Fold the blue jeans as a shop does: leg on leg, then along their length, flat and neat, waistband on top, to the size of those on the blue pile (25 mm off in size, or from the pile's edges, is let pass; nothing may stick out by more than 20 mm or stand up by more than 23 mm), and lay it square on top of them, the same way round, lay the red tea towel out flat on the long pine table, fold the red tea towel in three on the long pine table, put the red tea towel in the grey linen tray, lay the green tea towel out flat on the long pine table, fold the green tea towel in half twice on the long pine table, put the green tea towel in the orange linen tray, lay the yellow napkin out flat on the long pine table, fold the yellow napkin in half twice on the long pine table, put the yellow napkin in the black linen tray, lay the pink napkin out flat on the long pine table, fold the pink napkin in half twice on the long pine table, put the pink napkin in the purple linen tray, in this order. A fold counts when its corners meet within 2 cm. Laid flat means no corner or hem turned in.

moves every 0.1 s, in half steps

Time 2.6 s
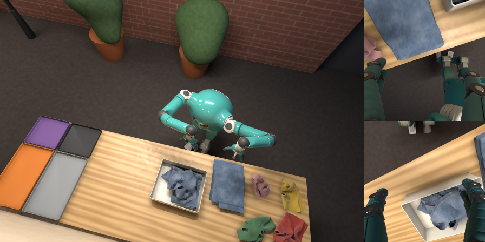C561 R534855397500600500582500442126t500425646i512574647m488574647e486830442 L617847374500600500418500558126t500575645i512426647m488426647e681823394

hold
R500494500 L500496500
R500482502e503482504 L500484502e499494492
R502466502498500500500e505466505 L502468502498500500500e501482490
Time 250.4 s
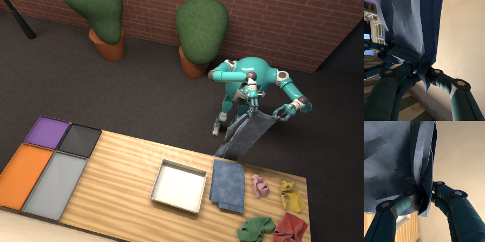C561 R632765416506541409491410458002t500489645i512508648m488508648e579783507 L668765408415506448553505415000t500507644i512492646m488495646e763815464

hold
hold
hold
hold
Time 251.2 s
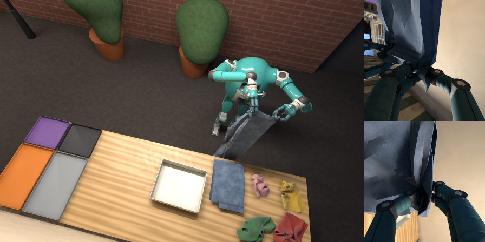C561 R632765416506541409491410458002t500489645i512508648m488508648e579783507 L668765408415506448553505415000t500507644i512492646m488495646e763815464

hold
hold
hold
hold
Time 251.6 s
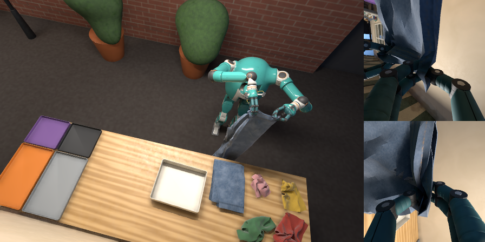C561 R632765416506541409491410458002t500489645i512508648m488508648e579783507 L668765408415506448553505415000t500507644i512492646m488495646e763815464

hold
hold
hold
hold
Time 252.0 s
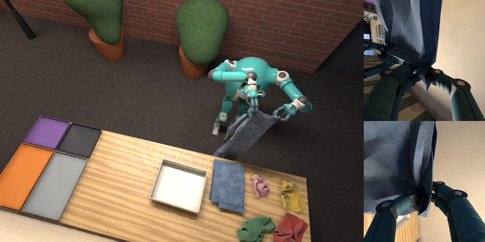C561 R632765416506541409491410458002t500489645i512508648m488508648e579783507 L668765408415506448553505415000t500507644i512492646m488495646e763815464

hold
hold
hold
hold
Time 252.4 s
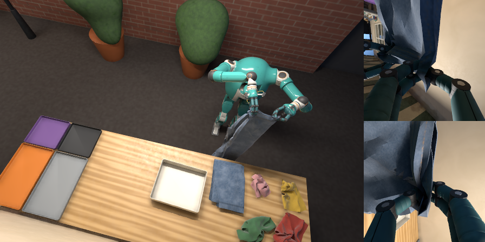C561 R632765416506541409491410458002t500489645i512508648m488508648e579783507 L668765408415506448553505415000t500507644i512492646m488495646e763815464

hold
hold
hold
hold
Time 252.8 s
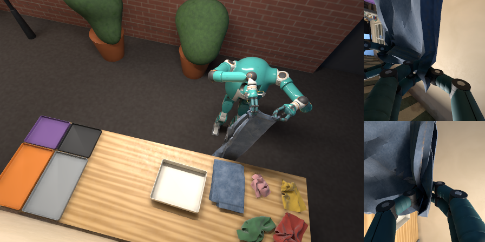C561 R632765416506541409491410458002t500489645i512508648m488508648e579783507 L668765408415506448553505415000t500507644i512492646m488495646e763815464

hold
hold
hold
hold
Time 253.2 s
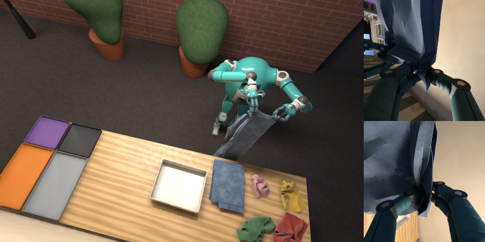C561 R632765416506541409491410458002t500489645i512508648m488508648e579783507 L668765408415506448553505415000t500507644i512492646m488495646e763815464

hold
hold
hold
hold
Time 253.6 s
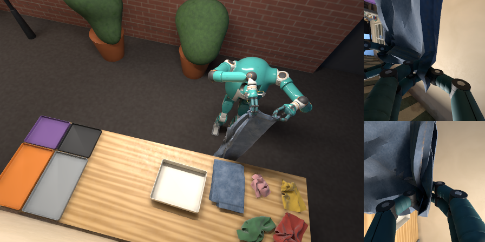C561 R632765416506541409491410458002t500489645i512508648m488508648e579783507 L668765408415506448553505415000t500507644i512492646m488495646e763815464

hold
B502500500
B508500500
B517500500
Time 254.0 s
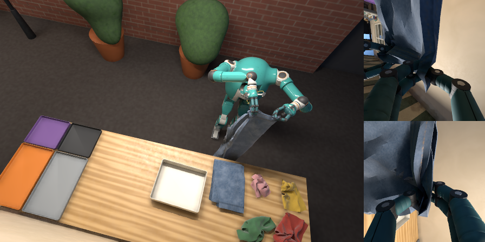C561 R632765416506541409491409459002t500489645i512508648m488508648e579783505 L667765407415506448553505415000t500507644i512492646m488495646e762815463

B526500500
B535500499
B542499499
B548499500
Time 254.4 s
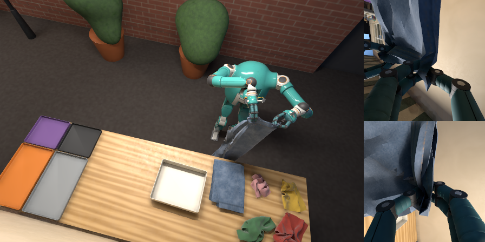C561 R629765401506541409491409459002t500489645i512508648m488508648e576783492 L664765393415506448553505415000t500507644i512492646m488495646e759815449

B554500500
B559500499
B563500499
B567499499
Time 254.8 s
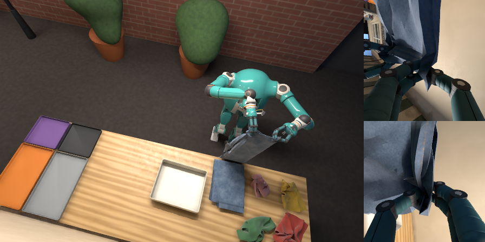C561 R623765377505541409490409459002t500489645i512508648m488508648e570783467 L658765368415506448553505415000t500507644i512492646m488495646e754815424

B569499499
B570499499
B570500500
B569500500
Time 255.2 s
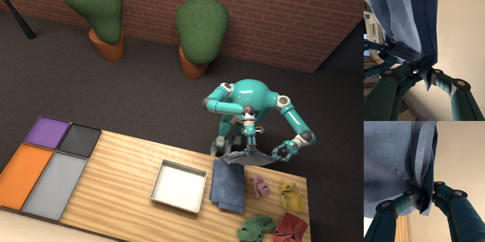C561 R616765347505541409490410459002t500489645i512508648m488508648e564783438 L651765338415506448552505415000t500507644i512492646m488495646e746815394

B567500499
B564499499
L502496502 B560499499
B555499499
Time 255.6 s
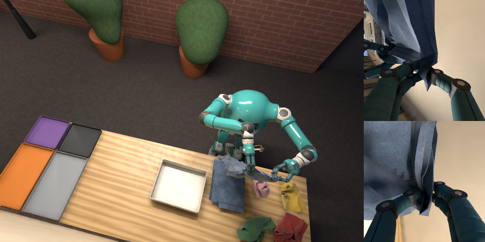C561 R609766319505541409490410458002t500489645i512508648m488508648e557783411 L645765311415506448552505415000t500507644i512492646m488495646e740815367

B549500500
B542500500
B535500500
B527500499
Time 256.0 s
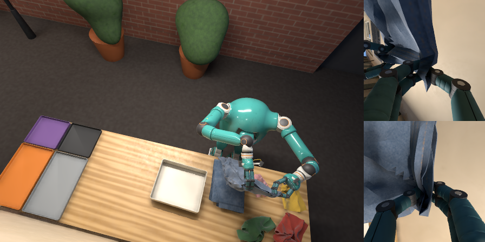C561 R605766301505541409490410458002t500489645i512508648m488508648e553783392 L640766292415506448552506415000t500507644i512492646m488495646e736815348

B519500500
B510500500
hold
hold
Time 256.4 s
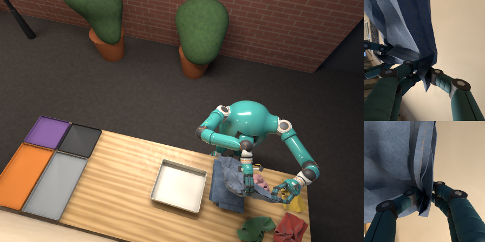C561 R604766295505541409490410458002t500489645i512508648m488508648e552783387 L639766287415506448552505415000t500507644i512492646m488495646e735815343

hold
hold
hold
hold
